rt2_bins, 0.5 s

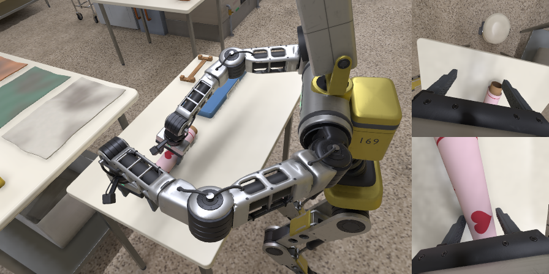R 551 57 853, 35 -10 -93, 90 -25 37, 68. L 532 308 957, 0 0 -100, 96 -27 0, 100. Base. Camera 137 688 1668, 27 -65 -71, -96 -25 -13

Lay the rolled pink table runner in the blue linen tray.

0 128 128 127 126 127 128 98 128 128 128 128 128 128 23 128 128 128
